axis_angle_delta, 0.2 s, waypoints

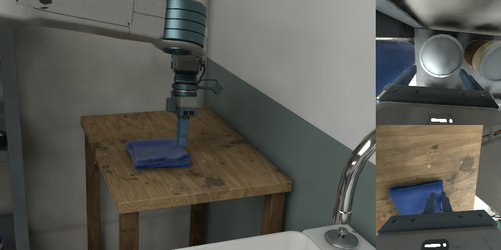R 320 -749 915, -23 10 -97, -97 8 23, 15. L 684 462 981, 0 0 -100, 0 -100 0, 110. Camera -880 -326 1439, 88 -32 -35, -33 -94 4

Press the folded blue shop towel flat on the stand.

right position: -0.2 -0.3 -0.5; rotation: -0.05 -0.99 -0.12 1.9
left position: 0.0 0.0 -0.1; rotation: -0.77 -0.61 0.20 0.1
